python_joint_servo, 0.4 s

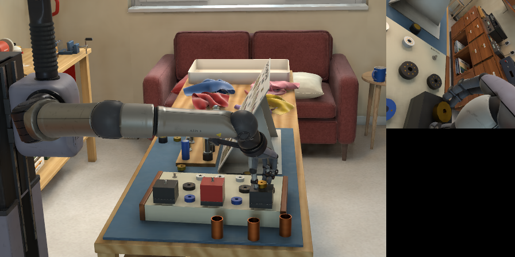R joints 105 36 64 53 -40 -58 -54, 640 -171 113, 0 0 -100, 54 84 0, 34, tips 12 16 104, 20 62 105, 5 63 105, -8 34 55. Torso joints 730. Base. Camera 664 -1568 718, -13 94 -31, 99 13 -3
arm.servo_j([1.831, 0.623, 1.108, 0.933, -0.705, -1.016, -0.938])
arm.gripper.move(0.034)
arm.move_thumb(0.012, 0.016, 0.104)
arm.move_index(0.020, 0.062, 0.105)
arm.move_middle(0.005, 0.063, 0.105)
arm.move_ring(-0.008, 0.034, 0.055)
torso.move(0.730)
base.move(0.000, 0.000, 0.000)

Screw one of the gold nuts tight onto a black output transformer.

arm.servo_j([1.834, 0.627, 1.101, 0.943, -0.709, -1.001, -0.917])
arm.gripper.move(0.023)
arm.move_thumb(0.012, 0.022, 0.104)
arm.move_index(0.020, 0.056, 0.105)
arm.move_middle(0.005, 0.057, 0.105)
